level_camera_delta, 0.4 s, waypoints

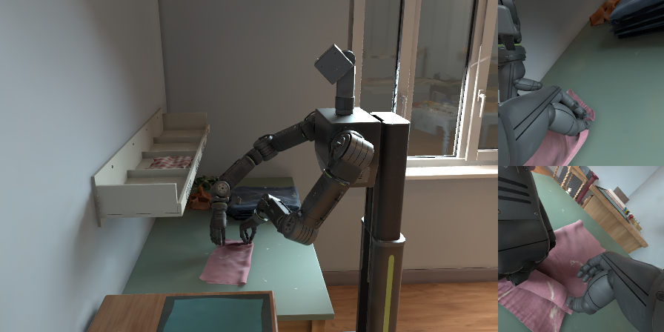R -126 828 1594, 0 100 1, -2 1 -100, 35, tips 13 15 104, 18 63 105, 3 63 105, -10 64 102, -23 66 92. L -21 850 1634, 0 100 0, 94 0 -33, 0, tips 13 -33 105, 19 -43 106, 4 -41 105, -11 -38 102, -23 -40 92. Base. Camera 867, -1 31 95, 100 2 0

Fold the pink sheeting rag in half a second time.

R500519499500500500501t500500500i500500500m500500500r500500500l500500500 L500500500t501483493i497510496m500503499r500500500l500500500 B500500500
